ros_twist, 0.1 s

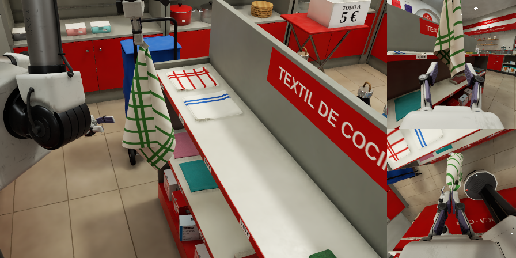R 504 -174 1266, 15 0 -99, -88 -47 -13, 2. L 510 2 887, 0 -94 34, -100 0 1, 60. Camera -372 -755 1686, 74 33 -59, 43 -90 3

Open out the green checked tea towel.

right_twist: {linear: {x: 0.000, y: 0.000, z: 0.000}, angular: {x: 0.00, y: 0.00, z: 0.00}}
right_gripper: {position: 0.001}
left_twist: {linear: {x: 0.000, y: 0.000, z: 0.000}, angular: {x: 0.00, y: 0.00, z: 0.00}}
left_gripper: {position: 0.060}
